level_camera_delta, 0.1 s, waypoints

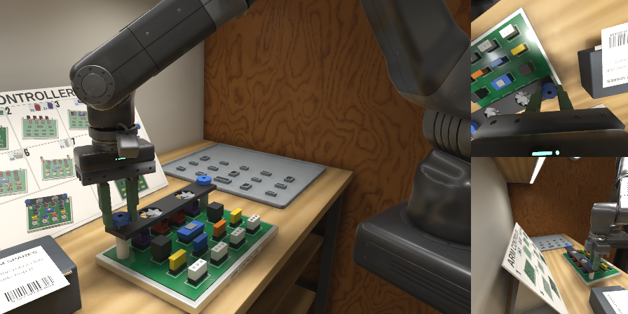R -179 277 501, 0 100 0, -81 0 -58, 29. Base. Camera 375, 1 32 95, 100 -4 0

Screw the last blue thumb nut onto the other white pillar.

R500504501500500500490 B500499500
